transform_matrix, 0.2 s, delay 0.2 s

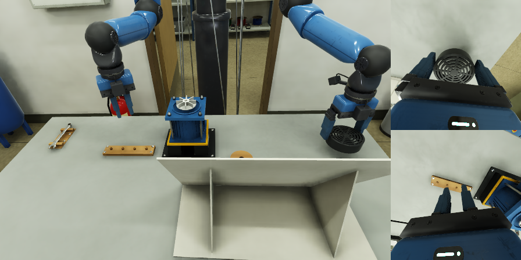R 459 -277 135, 0 0 -100, -45 89 0, 28. L 489 384 58, 0 0 -100, -13 99 0, 93. Camera 1042 -4 525, -78 -7 -63, -5 100 -6
right matrix: -0.893 -0.450 0.000 0.459 -0.450 0.893 -0.001 -0.277 0.001 -0.001 -1.000 0.135; gripper: 0.028
left matrix: -0.991 -0.130 -0.004 0.489 -0.130 0.992 -0.002 0.384 0.004 -0.002 -1.000 0.058; gripper: 0.093

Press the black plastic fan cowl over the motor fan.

left matrix: -0.992 -0.130 -0.003 0.488 -0.130 0.992 -0.002 0.378 0.004 -0.002 -1.000 0.062; gripper: 0.090
